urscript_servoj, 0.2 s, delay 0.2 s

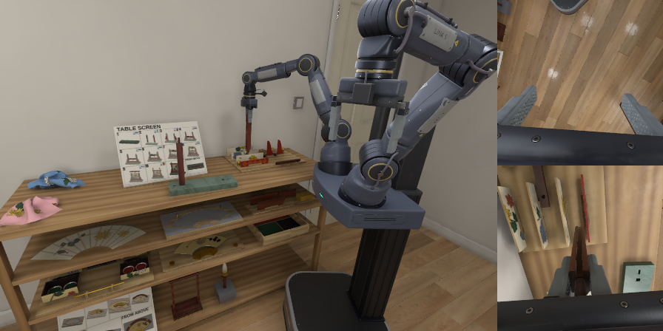R joints -8 26 -42 73 -1 77 -52, 475 -437 281, 0 -2 -100, -40 92 -1, 19. L joints -16 -15 -33 84 -28 101 21, 259 459 416, 0 0 -100, -71 71 0, 110. Torso joints 590. Base. Camera 502 954 544, -2 -93 -36, -100 1 3
servoj([-0.1430, 0.4557, -0.7303, 1.2677, -0.0195, 1.3401, -0.9103]) # right
rq_move(210) # right
servoj([-0.2725, -0.2579, -0.5696, 1.4682, -0.4833, 1.7608, 0.3718]) # left
rq_move(0) # left
set_torso([0.590])
set_base([0.000, 0.000, 0.0000])

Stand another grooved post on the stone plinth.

servoj([-0.3080, 0.5696, -0.7086, 1.2081, 0.0140, 1.3704, -0.6913]) # right
rq_move(255) # right
servoj([-0.2721, -0.2596, -0.5702, 1.4711, -0.4833, 1.7590, 0.3718]) # left
set_base([0.000, 0.000, 0.0001])
